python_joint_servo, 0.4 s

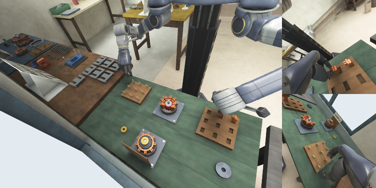R joints 102 59 -76 127 79 -83 -12, 346 -295 929, 0 0 -100, 87 50 0, 52, tips 15 14 124, 24 81 126, 6 80 125, -10 40 66, -21 39 59. L joints 45 93 -106 90 119 -101 -137, 360 235 875, 0 0 -100, 100 2 0, 0, tips 15 -36 124, 17 -55 126, 6 -45 64, -10 -41 57, -22 -41 51. Torso joints 525. Base. Camera 780 165 1441, -46 -45 -77, -53 83 -17
right.servo_j([1.782, 1.028, -1.319, 2.217, 1.386, -1.441, -0.215])
right.gripper.move(0.052)
right.move_thumb(0.015, 0.014, 0.124)
right.move_index(0.024, 0.081, 0.126)
right.move_middle(0.006, 0.080, 0.125)
right.move_ring(-0.010, 0.040, 0.066)
right.move_little(-0.021, 0.039, 0.059)
left.servo_j([0.791, 1.622, -1.851, 1.568, 2.072, -1.760, -2.383])
left.gripper.move(0.000)
left.move_thumb(0.015, -0.036, 0.124)
left.move_index(0.017, -0.055, 0.126)
left.move_middle(0.006, -0.045, 0.064)
left.move_ring(-0.010, -0.041, 0.057)
left.move_little(-0.022, -0.041, 0.051)
torso.move(0.525)
base.move(0.000, 0.000, 0.000)

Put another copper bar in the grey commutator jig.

right.servo_j([1.782, 1.027, -1.320, 2.216, 1.385, -1.441, -0.216])
right.move_thumb(0.015, 0.015, 0.124)
right.move_little(-0.021, 0.039, 0.058)
left.servo_j([0.872, 1.695, -1.763, 1.576, 2.225, -1.752, -2.175])
left.move_thumb(0.017, -0.052, 0.118)
left.move_index(0.018, -0.039, 0.119)
left.move_middle(0.006, -0.045, 0.063)
left.move_ring(-0.010, -0.042, 0.056)
left.move_little(-0.022, -0.042, 0.050)
